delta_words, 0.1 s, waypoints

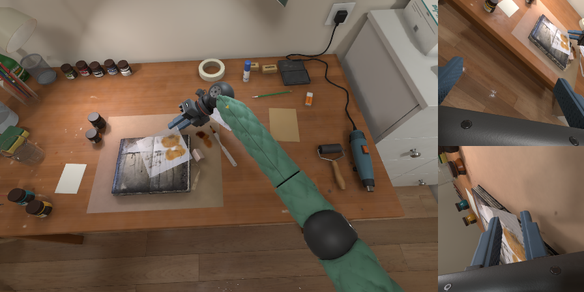R -176 664 427, -82 51 -25, 49 86 15, 24. L -415 417 -228, -10 56 82, 87 -36 35, 110. Camera 696, -2 89 46, 100 2 0

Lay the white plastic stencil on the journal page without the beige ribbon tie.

R up 3 tipright 1 close 24 L right 0 tipaway 0
